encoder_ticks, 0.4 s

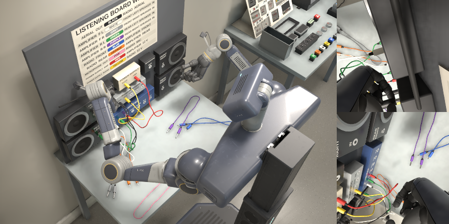R joints 57 58 -48 99 93 -94 134, 492 -164 356, 27 96 -7, 7 -9 -99, 12, tips 17 27 107, 17 66 108, 6 43 74, -10 40 66, -21 39 60. L joints 25 72 -43 67 67 -99 141, 628 116 320, 36 -82 -44, 13 -43 90, 0, tips 14 -36 105, 18 -57 109, 6 -45 63, -10 -43 55, -22 -42 50. Torso joints 570. Base. Camera -272 718 1571, 42 -45 -79, -71 -70 2
2698,2710,1499,3171,3107,981,3578,12,17,27,107,17,66,108,6,43,74,-10,40,66,-21,39,60,2335,2870,1554,2816,2807,916,3648,0,14,-36,105,18,-57,109,6,-45,63,-10,-43,55,-22,-42,50,570,0,0,2048

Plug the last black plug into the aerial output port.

2696,2710,1498,3166,3106,982,3576,12,18,28,107,17,66,108,6,43,74,-10,40,65,-22,40,59,2320,2886,1558,2770,2803,931,3628,0,19,-51,97,22,-39,96,6,-45,63,-10,-43,56,-22,-42,50,571,0,0,2048
